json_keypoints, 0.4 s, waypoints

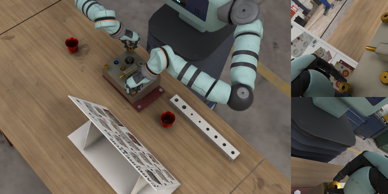R 332 -86 928, 0 0 -100, -68 73 0, 5, tips 13 26 104, 14 52 105, 5 37 53. L 477 56 925, 0 0 -100, -91 42 0, 6, tips 11 -26 104, 16 -53 105, 6 -38 58. Base. Camera 1057 512 2143, -42 -29 -86, -65 76 6
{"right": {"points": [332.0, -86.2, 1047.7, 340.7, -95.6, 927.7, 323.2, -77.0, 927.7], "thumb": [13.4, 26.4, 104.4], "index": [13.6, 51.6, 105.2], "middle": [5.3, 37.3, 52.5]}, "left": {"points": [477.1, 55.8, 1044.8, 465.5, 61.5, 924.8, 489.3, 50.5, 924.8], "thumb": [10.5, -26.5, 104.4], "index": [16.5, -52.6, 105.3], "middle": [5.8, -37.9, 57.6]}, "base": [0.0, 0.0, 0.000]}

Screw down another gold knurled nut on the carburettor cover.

{"right": {"points": [332.7, -85.1, 1047.2, 339.5, -92.6, 927.2, 325.9, -78.0, 927.2], "thumb": [11.7, 36.3, 101.4], "index": [14.5, 43.3, 102.6]}, "left": {"points": [477.5, 56.3, 1044.1, 468.6, 60.6, 924.1, 486.7, 52.2, 924.1], "thumb": [9.0, -41.0, 101.4], "index": [18.8, -39.6, 101.3], "middle": [5.7, -38.0, 56.9]}, "base": [0.1, 0.0, 0.000]}
